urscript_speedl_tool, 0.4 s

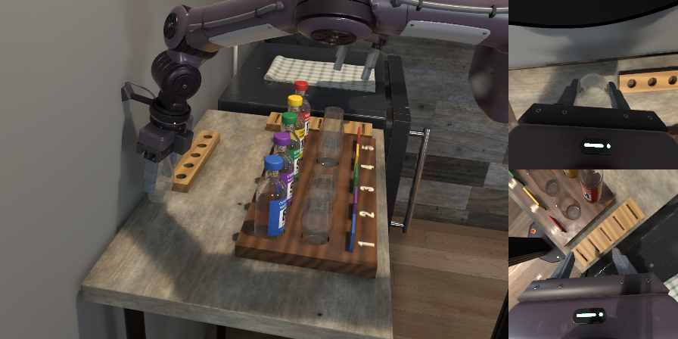R 249 391 1203, -23 95 -21, -68 0 74, 72. L -156 490 831, -20 98 7, 36 0 93, 56. Base. Camera 1414, 2 49 87, 100 -4 0

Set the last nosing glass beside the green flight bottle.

speedl(in_tool([0.000, 0.000, 0.000, 0.00, 0.00, 0.00]), a=5) # right
rq_move(88) # right
speedl(in_tool([0.026, 0.002, -0.139, 0.00, 0.00, 0.00]), a=5) # left
rq_move(133) # left
set_base([0.000, 0.000, 0.000])
